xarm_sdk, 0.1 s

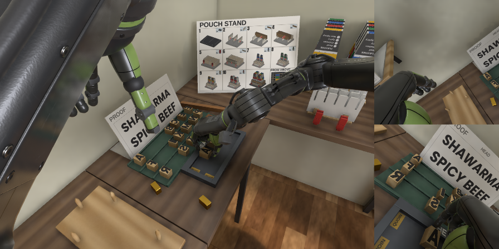R 456 -140 33, 5 0 -100, 100 0 5, 23, tips 15 21 124, 15 74 125, 6 44 66, -10 41 58, -22 41 52. L 448 116 352, 0 0 -100, -100 0 0, 96, tips 15 12 123, 21 -106 124, 4 -106 125, -13 -107 122, -28 -104 102. Base. Camera 240 256 514, 44 -63 -64, -85 -52 -7
right.set_servo_cartesian([455.9, -140.3, 33.3, 177.1, 0.0, 90.1])
right.set_gripper_position(205)
right.move_thumb(14.8, 20.7, 124.0)
right.move_index(14.8, 73.8, 124.9)
right.move_middle(6.3, 43.9, 65.8)
right.move_ring(-10.1, 41.0, 57.6)
right.move_little(-22.2, 41.1, 52.3)
left.set_servo_cartesian([448.0, 116.0, 352.1, 179.9, 0.1, -90.0])
left.set_gripper_position(850)
left.move_thumb(15.0, 12.0, 123.1)
left.move_index(21.1, -105.7, 124.2)
left.move_middle(4.0, -106.2, 125.3)
left.move_ring(-12.6, -106.9, 121.5)
left.move_little(-28.2, -104.4, 102.2)
base.move(0.0, 0.0, 0.0)

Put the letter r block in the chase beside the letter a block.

right.set_servo_cartesian([455.9, -140.2, 33.3, 177.1, 0.0, 90.1])
right.set_gripper_position(220)
right.move_thumb(14.9, 18.9, 124.0)
right.move_index(14.9, 74.6, 124.8)
right.move_middle(6.3, 42.9, 72.8)
right.move_ring(-10.4, 40.1, 62.3)
right.move_little(-22.0, 40.6, 55.3)
left.set_servo_cartesian([447.8, 116.1, 352.2, 179.9, 0.0, -90.0])
base.move(0.0, -0.1, 0.0)
